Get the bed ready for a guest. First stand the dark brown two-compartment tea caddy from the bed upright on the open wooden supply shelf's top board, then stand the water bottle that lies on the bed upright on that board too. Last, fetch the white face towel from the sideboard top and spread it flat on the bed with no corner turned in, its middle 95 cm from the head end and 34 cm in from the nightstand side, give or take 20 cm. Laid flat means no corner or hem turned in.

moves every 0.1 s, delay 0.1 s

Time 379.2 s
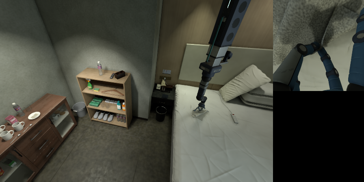C537 R769876626500600501476499597000t500492649i596500643m500507648r400500641e725779588

R499489505499510499500
R499488506499512499500
R500490506500514500500
R501494508500516500500
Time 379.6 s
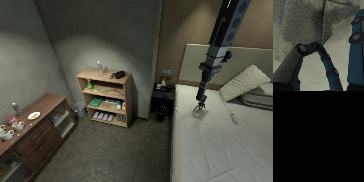C537 R769871628501600500494500600000t500492649i595500644m500507648r401500641e724780588

R501496508500517500500
R501498508500517500500
R502498508500517500500
R502498508500517501500
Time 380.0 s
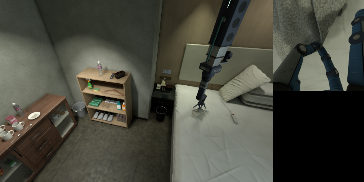C537 R770870632501600500521500598000t500492649i595500644m501507648r401500641e725779590

R501498508501517501500
R500498507500517500500
R500498507500517500500
R501498508500516500500
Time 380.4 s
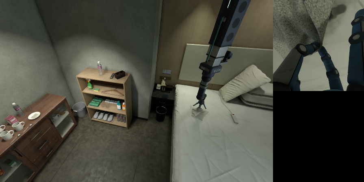C537 R770869635500600500545500589000t500492649i595500644m502507648r401500641e727779592

R501499506500512500500
hold
R500500500500501500500
hold
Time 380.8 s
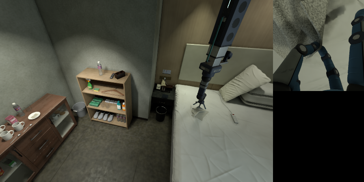C537 R770869636500600500555500584000t500492649i595500644m502507648r401500641e727779593

hold
hold
hold
hold
